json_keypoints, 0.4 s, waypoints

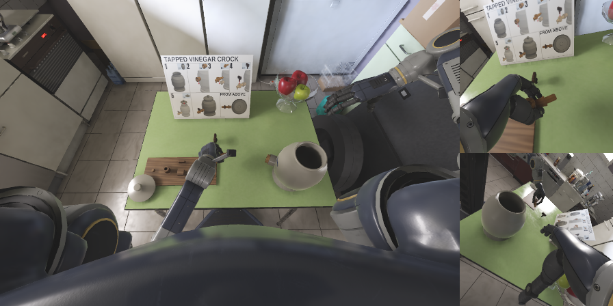R 440 -450 262, 1 0 -100, -1 100 0, 96, tips 15 -29 113, 21 123 113, 4 124 114, -12 124 111, -29 119 90. L 379 19 86, 14 -36 -92, -94 -33 -1, 17, tips 15 -30 124, 24 -62 125, 6 -61 126, -11 -43 56, -22 -42 51. Base. Camera 94 -6 692, 44 -2 -90, -6 -100 0
{"right": {"points": [439.5, -450.5, 381.7, 440.7, -508.0, 261.4, 439.6, -392.0, 261.9], "thumb": [14.9, -29.2, 113.1], "index": [21.3, 122.7, 112.7], "middle": [4.3, 123.7, 114.3], "ring": [-12.3, 123.8, 110.6], "little": [-29.0, 119.5, 90.0]}, "left": {"points": [362.2, 62.7, 196.9, 361.5, 13.3, 86.0, 396.4, 25.4, 86.5], "thumb": [14.8, -29.7, 123.9], "index": [23.8, -61.6, 125.1], "middle": [6.4, -61.5, 125.5], "ring": [-10.5, -43.0, 56.0], "little": [-22.2, -41.6, 50.7]}, "base": [0.0, 0.0, 0.000]}

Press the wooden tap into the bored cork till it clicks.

{"right": {"points": [439.7, -450.5, 381.5, 441.0, -508.0, 261.3, 439.8, -392.0, 261.8], "thumb": [14.8, -29.4, 113.0], "middle": [4.3, 124.0, 113.9], "ring": [-12.4, 123.8, 110.6], "little": [-29.2, 120.1, 89.3]}, "left": {"points": [388.2, -3.6, 198.2, 375.5, -49.2, 87.4, 397.8, -51.5, 88.0], "thumb": [16.2, -43.0, 120.7], "index": [23.1, -56.0, 123.7], "middle": [5.5, -54.7, 123.3], "ring": [-10.7, -43.3, 55.9], "little": [-21.9, -41.6, 50.6]}, "base": [0.0, 0.1, 0.000]}
